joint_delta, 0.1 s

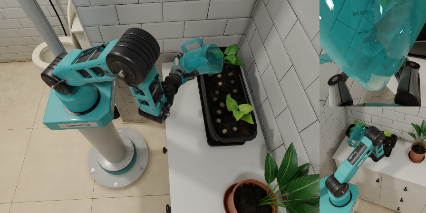R joints 27 49 130 -73 -1 53, 476 91 185, 45 84 -30, 42 -49 -76, 77, tips 0 -47 122, 19 46 124, 0 45 123, -19 44 123. Camera 361 -487 861, -1 49 -87, 100 -4 -3

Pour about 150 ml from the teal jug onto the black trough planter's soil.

R498510497494505522485t500531496i500483499m500481499r500481499
